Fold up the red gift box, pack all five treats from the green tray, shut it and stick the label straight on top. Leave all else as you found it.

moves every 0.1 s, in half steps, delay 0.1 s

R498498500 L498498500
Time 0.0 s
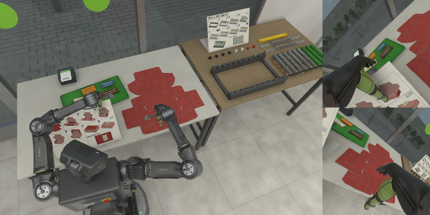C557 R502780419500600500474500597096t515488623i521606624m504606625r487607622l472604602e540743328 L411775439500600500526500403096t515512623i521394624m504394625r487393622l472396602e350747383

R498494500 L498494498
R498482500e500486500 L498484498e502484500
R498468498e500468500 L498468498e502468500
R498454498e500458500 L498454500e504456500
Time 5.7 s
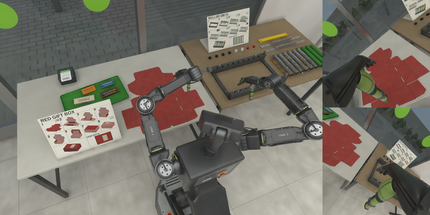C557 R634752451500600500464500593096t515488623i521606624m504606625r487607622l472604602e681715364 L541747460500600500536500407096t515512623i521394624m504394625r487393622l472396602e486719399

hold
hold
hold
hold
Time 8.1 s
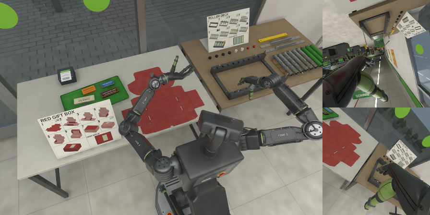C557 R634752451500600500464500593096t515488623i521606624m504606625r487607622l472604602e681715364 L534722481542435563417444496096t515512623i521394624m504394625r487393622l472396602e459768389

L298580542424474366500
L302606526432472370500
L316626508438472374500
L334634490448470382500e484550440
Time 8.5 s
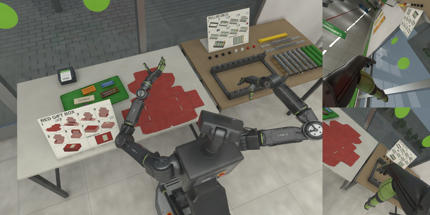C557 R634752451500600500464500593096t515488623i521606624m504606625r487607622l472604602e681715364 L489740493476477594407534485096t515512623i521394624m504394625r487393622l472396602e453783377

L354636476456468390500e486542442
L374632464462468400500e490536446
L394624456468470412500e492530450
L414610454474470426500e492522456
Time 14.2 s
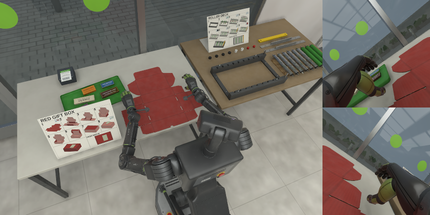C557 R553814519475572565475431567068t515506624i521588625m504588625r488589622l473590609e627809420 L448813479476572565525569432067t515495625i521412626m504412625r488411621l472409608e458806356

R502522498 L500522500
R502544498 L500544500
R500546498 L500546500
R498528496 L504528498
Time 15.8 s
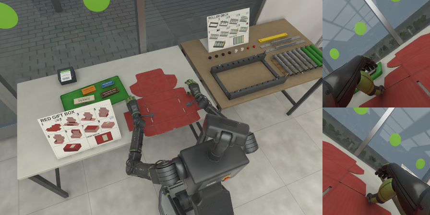C557 R562821509475572565475430567065t517508624i521588625m504588625r488589622l473590609e633813410 L459821472476572565525569432063t514490624i521412626m504412625r488411621l472409608e469811349

Rt497486499 L504510500t504517498 B466477498
Lt504515498 B478486499
Rt497489498
Rt497490498
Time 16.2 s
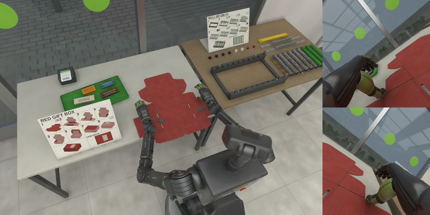C557 R577820500475571566476430567069t516504625i521588625m504588625r488589622l473590609e648813400 L474820462476571566524570433070t515497624i521412626m504412625r488411621l472409608e484811339

Rt497490498 Lt503510498
Rt500493499 Lt501507499
Rt502495499 Lt500505499
Rt503496499 Lt500503499
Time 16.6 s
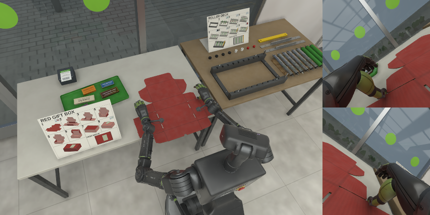C557 R576820500476572565475431568071t512502623i521588625m504588625r488589622l473590609e648812400 L473820463477572565525569432071t518498623i521412626m504412625r488411621l472409608e483810340

Rt503497499 Lt499503499
Rt503498500 L498516504502498500500t499503499
Rt503499500 L498512504t498504500
Rt503498500
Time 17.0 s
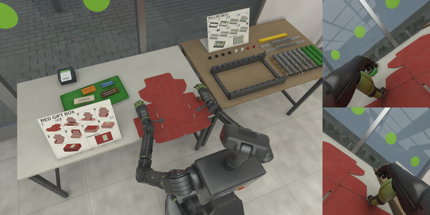C557 R576821500476572565475431568067t514506623i521588625m504588625r488589622l473590609e648813400 L473821463477572565526569432068t517495622i521412626m504412625r488411621l472409608e484811340

R502502492500500500500t503496500 L504502494500500500500
R514506468 L516506468500498500500t498506500
R524510442500498500500t502495500 L528510442502498502500
R530510422 L534512420
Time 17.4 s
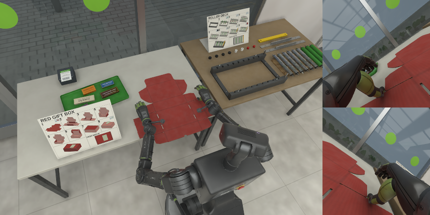C557 R578822497476572565475431568063t516510623i521588625m504588625r488589622l473590609e650813398 L475821459477572565526569433065t514492623i521412626m504412625r488411621l472409608e484812337

R526502426t501493500 L528508422t501510499
R514480462t501492500 L512492456
R498460492500496498500 L504472486t501506501r500502500l500502501
R480450492498484492500t499497500 L518452484500502498500t501493502i500504500m500502500e476482492
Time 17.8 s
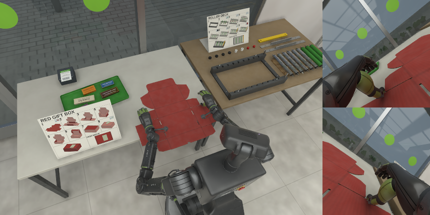C557 R582819485475572565474431567068t517505623i521588625m504588625r488589622l473590609e658816390 L479820447476572565526570433070t514497623i521412626m504412625r488411621l472409608e484815325

R464462472492468484500t498498501i500503500m500503500r500503500l500502499 L544448462502506496500t501477501i500510500m500505500e478486476
R454482460490458478500t498499501 L572470442504510496500t500500501i500501500m500501500
R446502458488452474500t499498501i500504500m500504500r500504500l500503499 L590498432506514494500t500500499i500502500m500503500r500503500l500503500
R440506460488448474500l500503499 L594506434506514494500t500507500i500498500m500501500
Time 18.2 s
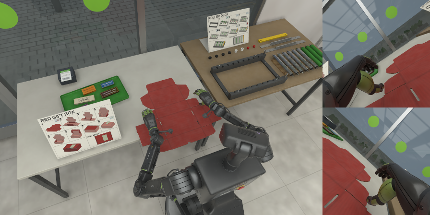C557 R573814480471579554450439562074t515502624i521591625m504591625r488591622l473592608e665805400 L490813439481571568524570433056t515487625i521417626m504415625r488413621l472411609e481814320

R442506462486448474500t500498500i500503500m500503500r500503500l500503499 L592504438504514494500
R444506462486448474500t500498500 L588502440504514492500e526514450
R444506460486448474500t500497500i500503500m500503500r500503500l500503499 L586502438506514492500t500498500i500501500r500503500l500502500e526512448
R442506460486448474500 L588502438506514494500t501490499i500505499m500503499e534512444
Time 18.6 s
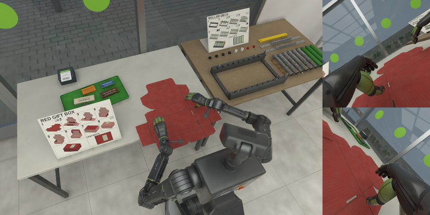C557 R561816471471589534420457542079t515500624i521594625m504594625r488595622l472595607e665789414 L510814425492569572521572433059t515490625i521416626m504416625r488416622l472414609e488818308

R440506458488448474500t500497500i500503500m500504500r500503500l500502499 L590504436506516494500t500498500i500501500m500501500e542512442
R440506456488448474500 L590504434504516494500i500501500m500502500e546510438
R440508454486448474500t500497500i500503500m500503500r500503500l500502499 L590506434504514492500i500499500e552506438
R438504454486448476500m500502500 L590504438506512494500
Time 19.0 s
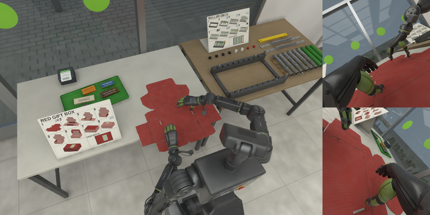C557 R548819462480597516403478511087t515496624i521597625m504598625r488598622l473596606e654776425 L530815412503567574517573434053t515487625i521419625m504418625r488418622l472416609e497821296

R438504456488448476500t500497500i500503500m500503500r500504500l499504498 L590508442504510494500
R438504458488448474500 L588520444502506496500
R446502464490456476500r500502500 L576528452e580492440
R468500478494474488500 L544520472500502500500e544492466
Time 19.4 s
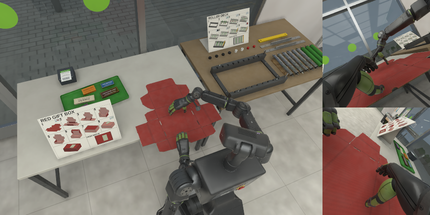C557 R536820453495600501403496474093t515493624i521601625m504601625r488602622l472598605e631773429 L549818399509565576516574435054t515488625i521419625m504419625r488418622l472416609e513821281

R492500492498492496500 L514506492
L502500500
hold
R500506500 L500510498
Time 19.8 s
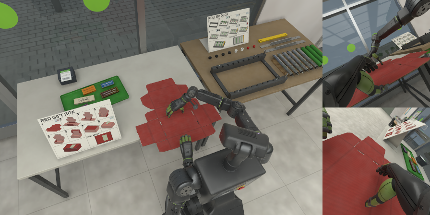C557 R534821451499600499405499467093t515493624i521601625m504601625r488602622l472598605e622772429 L552820397510565576515574435054t515488625i521419625m504419625r488418622l472416609e519820277

R496528494 L498544496
R494546490500498500500 L494568502500498500500t500498500i500501500r500503500l500504500
R496544492 L486548530t501487499i500506500m500503500
R500530498 L480506550t500495500i500505500m500505500r500505500l500504500
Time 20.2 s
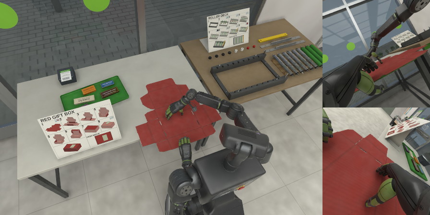C557 R532827450498600499406498467094t515492624i521601625m504601625r488602622l472598605e621775427 L551830399509564576516574435049t515484625i521420625m504419625r488421622l472419609e524820276

L484458534500502504500t500496500i500505500r500505500l500504500
L492430512498502506500t499497500i500505500m500505500r500505500l500504500e432510546
R506524500m500502501 L494422516494502506500t500501500m500505500r500505500l500504500
Rt500503501 L490430534490502508500i500504500m500505500r500505500l500505500
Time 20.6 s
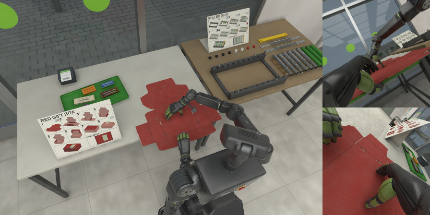C557 R532827450498600500406498467095t515490623i521601625m504599625r488602622l472598605e621776427 L549820404508565575513574434041t516482625i521426625m504425625r488426622l472423609e515823284

Rt500504501m500503501 L482444550484504508500i500504500m500505500r500505500l501505500
Rm500504501 L476460566480504510500t499499500i500504500m500505500r500504500l501505500
Rt501505501 L472480578480504510500t498494500i500501500m499500500r500504500l500504500
L470498582480504510500t499480498i500505499m500501499
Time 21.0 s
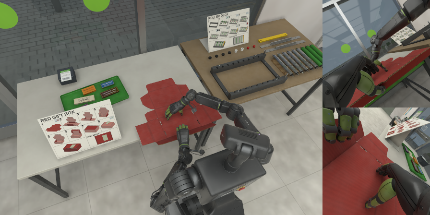C557 R532827450498600500406498467095t514491624i521601625m503600625r488602622l472599605e621775427 L545810414506574567507566426047t518493625i521431625m504431625r488432622l473429609e504826306

Rt502504501m500503501 L470516582480504512500t500464494i500511497m500504498e462480600
L472522572476506510500e462474590
Rt502504502m501503502l500502499 L480494540468512508500t498497500i500492501m500496501r500493500l500494500
Rt503505502 L490464512460516504500t496518503i500481503m500487502r500489500l501488500
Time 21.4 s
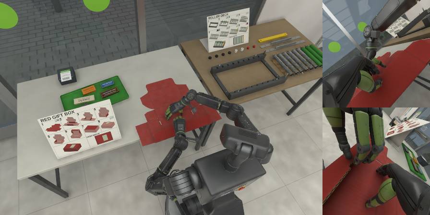C557 R532827450497600500406498467094t514492624i521601625m503601625r488602622l472599605e621776427 L540813428503585552499552415012t518465621i521441623m504434623r488433622l472431609e497822328

L500442502456514504500t495526503i500481502m500486502r500488500l501489500
R510512502t501504501i500498500m500501500r500497500l500499500 L508440502458510504500t496520500r500492500l500492500
R526470514t501514503i500492502m500497500 L506460504474506502500t497511499m500497500
R544434530500502500500t501527502i500486502m500491500r500495500l500497501e540466514 L500488504490502500500t498509499i500495500m500495500r500494500l500494500
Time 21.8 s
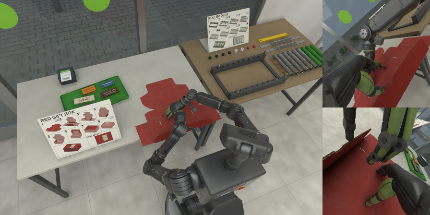C557 R533827450498600499406498467090t515496625i521600625m504602626r488600622l473598606e622776428 L541803428503597526489526404057t514493624i521420625m504420626r488420622l473418610e493812350

R560428546502510516500t501539499i499479502m500488500e574478510 L494510504494500500500t501502500i500493500m500494500r500493500l500493500
R576452552504518526500t501527498i499486501m500492500r500496500l499501500e596502500 L494520506494502502500t502502500i500490500m500490500r500490500l501494499
R582474556504522534500t499479497i500507498m500498500r500496500l499500500e604522488 L492524510492504502500t502502501i500491500m500491500r500491500l501495498
R580484558504524538500t499478499i501505498m500495500r500490500l500494502e598532478 L490526512490504502500t501504500i500492500m500491500r500491500l500492497
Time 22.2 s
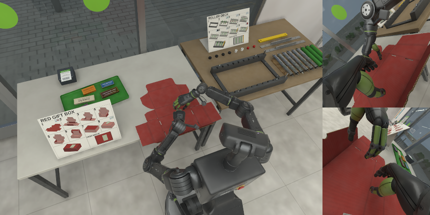C557 R546815461485599502404486475039t516531626i520580628m504590626r488595622l473594607e636772429 L539806429503598520487520403071t514497624i521411625m504412626r488411622l473411609e493810353

R578484558504524538500t499479498i501506498m500498500r500495500l500497501e588536470 L488526514490502500500t500507500i500492500m500491500r500491500l499492497
R580480558504524538500m500496499r500495500l500497501e578534466 L490530510492502500500t500505500
R582482560506524538500m500500499r500497500e570530464 L496542500494500502500l500497499
R586482560506524538500t500509500i500495500m500496500 L502552490494500502500
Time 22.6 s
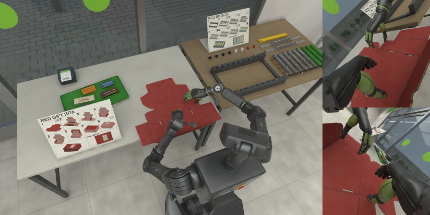C557 R563811474459591510409460491067t515506624i521588626m504587625r488588622l473587610e656779423 L537812432503599513485513402088t515505624i521402625m504402626r488401622l472402606e493810353

R584482558504524538500t500503500i500499500m500499500r500499500 L504554488494500500500
R570482550504522534500t501512500i500495500m500496500 L502548490494500500500
R538490528502514520500t500497500i500501500m500501500 L500526494
hold
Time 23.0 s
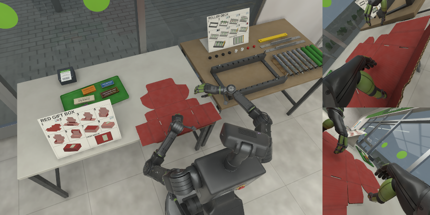C557 R578807486440577522422438504055t515514625i521584626m504584625r488586622l473587610e666786415 L538823429502600508485508402088t515505624i521402625m504401626r488401622l473402606e493813348

Ri500501500
hold
L500498498
hold
R498496496
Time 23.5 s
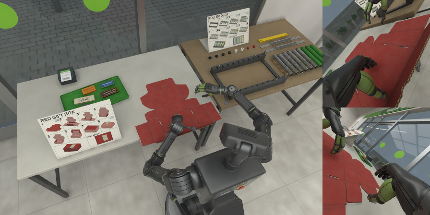C557 R578807486439576522422437504062t515508624i521585626m504586625r488586622l473587610e666787415 L538823429502600509485509402088t515505624i521402625m504401626r488401622l473402606e493814347

R496496496
R496496496
hold
hold
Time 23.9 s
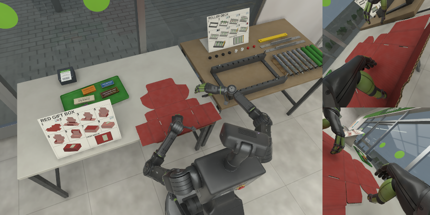C557 R578807486439576522422437504062t515508624i521585626m504586625r488586622l473587610e666787415 L538824429502600509485509402088t515505624i521402625m504401626r488401622l473402606e493814347

hold
R496516496 L498512500498500500500
R494534496 L498524500498500502500
R494540498500498500500 L500518496512500506500
R494538498 L500506492526500510500
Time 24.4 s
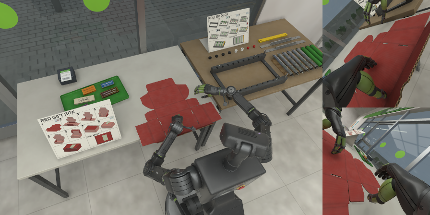C557 R577811486439577522422437504062t515508624i521585626m504586625r488586622l473587610e665789414 L538826430501600508485508401088t515505624i521402625m504401626r488401622l473402606e494814347

R494540498 L502502488528500512500
R494540498e482514500 L502502490524500512500
R478528494500496502500e476510504 L502502494514500506500
R462510488500490506500 L500502498506500502500
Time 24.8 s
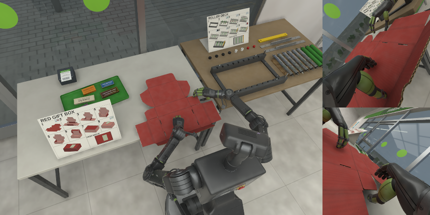C557 R576820486439576521422437504062t515508624i521585626m504586625r488586622l473587610e661793414 L538827429493597525484524404088t515505624i521402625m504401626r488401622l473402606e493817340

R452500486500484508500 L498502498
R456498486498484508500 L498502498498500500500
R472498490498490506500 L496502504480498496500
R486494494500496502500t501496500i500503500m500502500r500503500l499504499 L496504512462498490500t501498500
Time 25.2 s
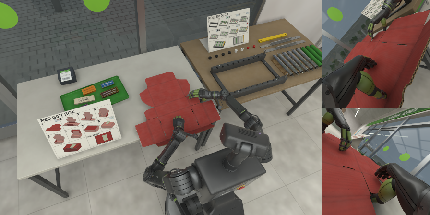C557 R568821483433573515426433497062t514509624i521585626m504586625r488586622l473587610e653794416 L538827429492596526483525405089t515506624i521402625m504401626r488401622l473402606e493817339

R484470496500498500500 L496514514452498490500
R470442492500496502500t502497500r500502500 L498524510450500492500t501496501
R446434484t501499500 L498526502466500496500t501494501
R422450474e486486514 Lt500498501
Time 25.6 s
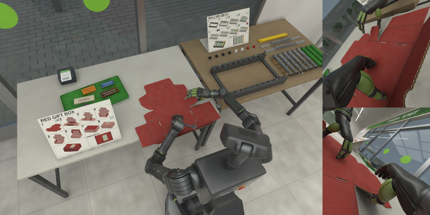C557 R563815482432572512427432494069t515504624i521588626m504588625r488589622l472590609e651793417 L538827431499600498485498401088t515506624i521402625m504404624r488401622l473402606e496812353

R408482468 Lm500496502
R408516466t500503500 L498532494t500501500m500496502
R424550472 Lm500495502
R444566484t500504500 Li501499500
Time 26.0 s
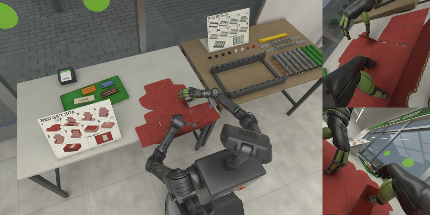C557 R546810475432572512427432494070t515503624i521588626m504588625r488589622l472590609e645793419 L538826431499600496485496401086t515504625i521402625m504404624r488401622l473402606e497812354

R470548494 Lm500494503
R494510500 Lm501493503
R526466504e536482508
R552420510t501497501 Lm500492503
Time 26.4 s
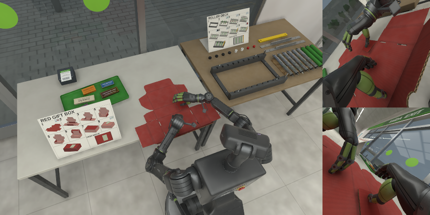C557 R539818473432572512427432494065t515508624i521588626m504588625r488589622l472590609e641795418 L538826431499600496485496401087t515505624i521401625m504404624r488401622l473402606e497812353

R568392510 Lm500491503
R572402496498498500500t500499500
R580440462494496502500e592474484 L498532494484500500500i499500500m500490502
R586482430490496502500t500498500i500502500m500502500r500502500l500502499e606490460 Lm500489502
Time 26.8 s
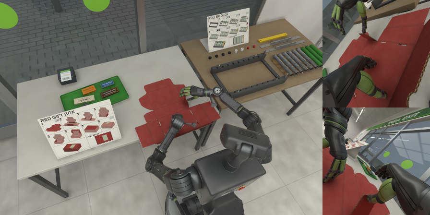C557 R551800473432572512427432494067t515506625i521588626m504588625r488589622l472590609e653789419 L538826431499600497485496401087t515505624i522401625m504404625r488401622l473402606e497812354

R586500418486494502500t500498500e602496448 Lm500488502
R584496420486492502500e594492444
R586496420488492502500e592484438 Lm500487502
R586498416490494502500e594474430
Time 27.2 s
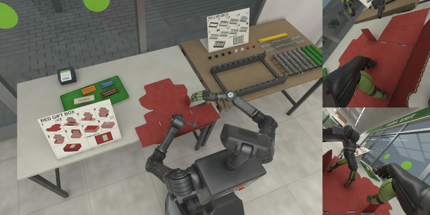C557 R570796457430572504428430497071t515504625i521590626m504589625r488590622l473589609e675786409 L538826431499600496486496401087t515505624i521401625m504404625r488401622l473402606e497812354

R580510408492496502500e590466422 Lm500487502
R568526400e584458418 Lm500486502
R556536400e572446424 Lm500486501
R542544408e556440440
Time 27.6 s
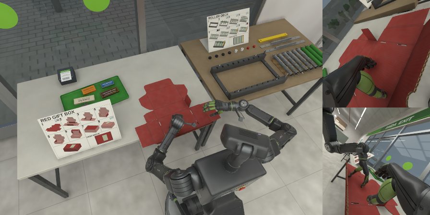C557 R587798436429571499429429498071t515504625i521590626m504590625r488591622l473589609e695779393 L538826431499600496486496401087t515505624i521401625m504403626r488401622l473402606e497812354

R502572434e516508462
R460598466e474592476 Lm501486500
R454558522e456596502 Lm501486500
R470494572 Lm501485500
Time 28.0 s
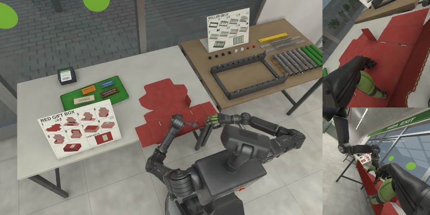C557 R589812421429570499430429498071t515504625i521590626m504590625r488591622l473589609e698782383 L538826431499600496486496401087t515505624i521401625m504403625r488401622l473402606e497812354

R464462588
R442464576
R420474548
R410484518t499502500 Lm500484500
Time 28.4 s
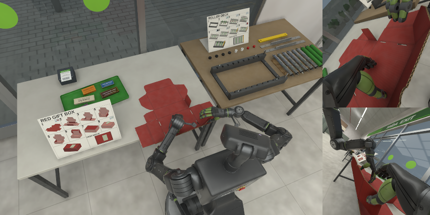C557 R580809436429571498429429498073t516502624i521590626m504590625r488591622l473589609e688790394 L538826431499600496486496401087t515505624i521401625m504403625r488401622l473402606e497812354

R414494480e460510534
R426504448t499503500e478504518
R450518426t499504500e498506498 Lm500483500
R476528418e512508482
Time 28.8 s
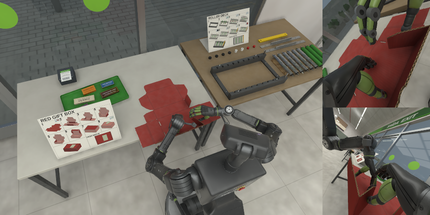C557 R561807430430571498429430498072t514503624i521590626m504590625r488591622l473589609e679793401 L538826431499600496486496401087t515505624i521401625m504403625r488401622l473402606e497812354

R492522444e512506482
R498506486t502501500e506500494
R512480542e500492506
R526454586t503500500e500482516
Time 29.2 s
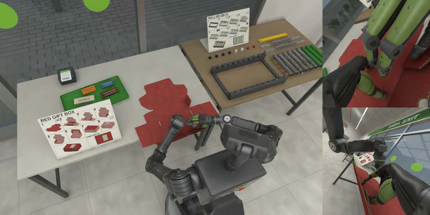C557 R560811421429571499429429498069t513505624i521590626m504590625r488591622l473589609e680793399 L538826431499600496486496401088t515505624i521401625m504402625r488401622l473402606e497812354

R542426590t501499500e510464520
R552414570t500498500e520454514
R538438540
R512476516
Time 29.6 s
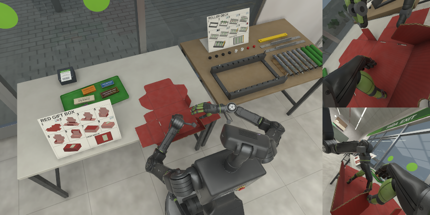C557 R568797436429571499429429498070t515505624i521590626m504590625r488591622l473589609e682787403 L538826431499600496486496401088t515505624i521401625m504403625r488401622l473402606e497812353

Lm500483500
R496502504
hold
hold
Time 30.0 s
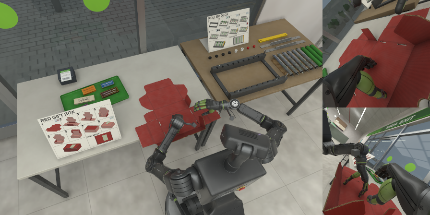C557 R570793438429571499429429498071t515504624i521590626m504590625r488591622l473589609e683785403 L538826431499600496486496401088t515505624i521401625m504402625r488401622l473402606e497811353

R498502506
R498504508
R496506510
Lm500482500
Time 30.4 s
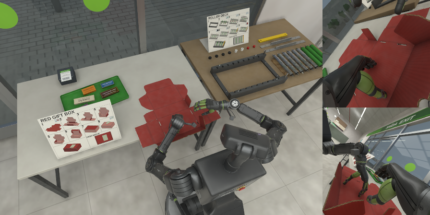C557 R570794439429571499429429498071t515504624i521590626m504590625r488591622l473589609e683785403 L538826431499600496486496401088t515505624i521401625m504402625r488401622l473402606e497811353

hold
hold
R544510522500498500500 Lm500482499
R588520540500496500500
